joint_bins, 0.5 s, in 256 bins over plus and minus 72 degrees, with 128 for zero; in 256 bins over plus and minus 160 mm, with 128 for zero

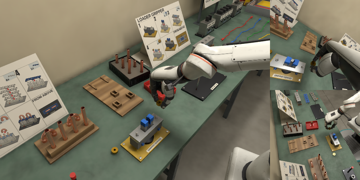R joints 5 -18 134 -36 36 32, 504 -70 143, 1 -1 -100, 89 -45 1, 8, tips 22 45 176, 22 88 178, 10 62 94, -14 58 83, -30 58 76. Torso joints 430. Base. Camera 314 508 724, 35 -67 -66, -88 -47 1

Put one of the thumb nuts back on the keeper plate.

117 127 132 117 130 146 0 128 128 128 128 128 128 128 129 125 127 130 125 128 129 126 128 128 128 128
